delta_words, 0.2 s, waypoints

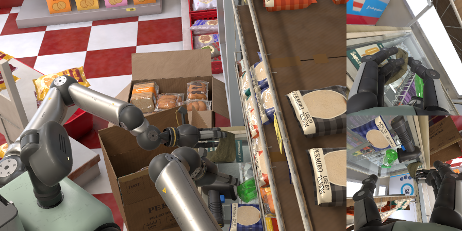R -20 1102 1127, 23 79 57, -93 0 37, 122, tips 0 -71 145, 23 69 147, 0 69 147, -23 69 147. L 15 1183 1392, 90 32 29, 44 -67 -60, 3, tips 0 14 147, 23 -22 147, 0 -6 143, -23 -15 147. Camera 2109, -7 61 79, 99 11 0

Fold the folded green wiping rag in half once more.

R right 0 close 1t500500500i500500500m500500500r500500500 L up 8 away 2 tipaway 7 cw 4 tipleft 1 close 3t500495498i500500500m500507497r500500501
